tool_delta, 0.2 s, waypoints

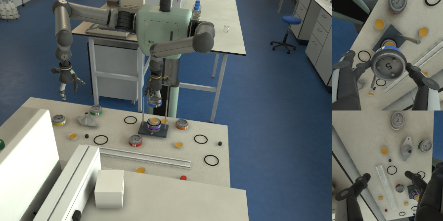R -463 852 1309, 1 100 2, 34 -2 94, 80, tips 0 -50 145, 23 103 129, 0 48 146, -23 103 129. L -5 925 1407, 0 100 1, 44 0 -90, 75, tips 0 50 145, 23 -80 145, 0 -43 147, -23 -79 145. Base. Camera 1162, 4 58 81, 100 -7 0

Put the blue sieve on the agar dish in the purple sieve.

R500500500500500500499t500500500i500499501m500500500r500500500 L501502596500499501485t500477497i500500500m500532493r500500500 B500500500
